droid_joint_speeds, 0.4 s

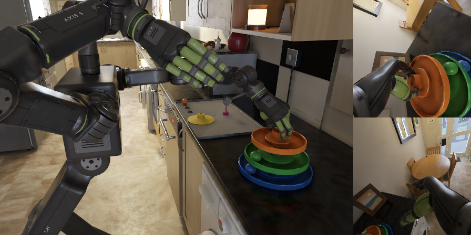R joints 44 129 15 132 97 -91 136, 294 -379 431, 79 6 -61, 8 -100 0, 96, tips 15 -12 123, 21 106 124, 4 106 125, -13 107 122, -28 104 102. L joints 94 -5 -85 52 81 -50 -27, 625 -162 150, 47 7 -88, -20 98 -3, 36, tips 15 -20 124, 24 -71 125, 6 -71 125, -10 -43 56, -22 -42 51. Torso joints 430. Base. Camera 128 -881 528, 18 91 -37, 98 -20 -1

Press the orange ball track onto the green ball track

[0.00, 0.00, 0.00, 0.00, 0.00, 0.00, 0.00, 0.00, 0.000, 0.000, 0.000, 0.000, 0.000, 0.000, 0.000, 0.000, 0.000, 0.000, 0.000, 0.000, 0.000, 0.000, 0.000, -0.04, 0.00, -0.01, 0.01, -0.03, 0.03, 0.01, 0.78, 0.000, 0.000, 0.000, 0.000, 0.000, 0.000, 0.000, 0.000, 0.000, 0.000, 0.000, 0.000, 0.000, 0.000, 0.000, 0.000, 0.000, 0.000, 0.000]
